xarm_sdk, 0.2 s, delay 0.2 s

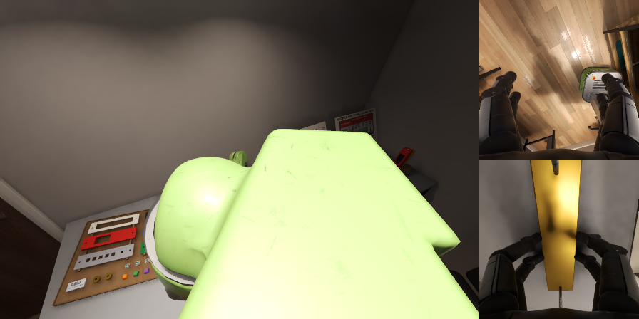R 104 -763 15, 0 1 -100, -29 96 1, 49, tips 18 -33 146, 18 32 146, -18 33 146, -18 -33 146. L 455 544 216, 0 0 -100, 0 -100 0, 126, tips 18 74 147, 18 -74 147, -18 -74 147, -18 74 147. Base. Head -85 40. Camera 40 -89 835, 7 -76 -64, -100 -9 0
right.set_servo_cartesian([103.5, -763.3, 15.4, 179.7, 0.3, -162.9])
right.set_gripper_position(333)
right.move_thumb(18.4, -33.0, 146.0)
right.move_index(18.4, 32.4, 146.1)
right.move_middle(-18.4, 32.5, 146.1)
right.move_ring(-18.4, -32.9, 146.2)
left.set_servo_cartesian([455.1, 543.7, 216.2, -179.9, 0.1, 0.0])
left.set_gripper_position(850)
left.move_thumb(18.4, 74.0, 146.6)
left.move_index(18.4, -74.1, 146.5)
left.move_middle(-18.4, -74.1, 146.5)
left.move_ring(-18.4, 74.1, 146.5)
base.move(0.0, 0.0, 0.0)
head.move(-85.0, 39.7)

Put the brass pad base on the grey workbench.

right.set_servo_cartesian([103.6, -765.1, 42.0, 180.0, 0.3, -162.9])
right.set_gripper_position(233)
right.move_thumb(18.4, -4.1, 136.3)
right.move_index(18.4, -6.5, 130.5)
right.move_middle(-18.4, -6.3, 130.6)
right.move_ring(-18.4, 6.1, 130.7)
left.set_servo_cartesian([454.9, 545.2, 215.3, -180.0, 0.1, 0.0])
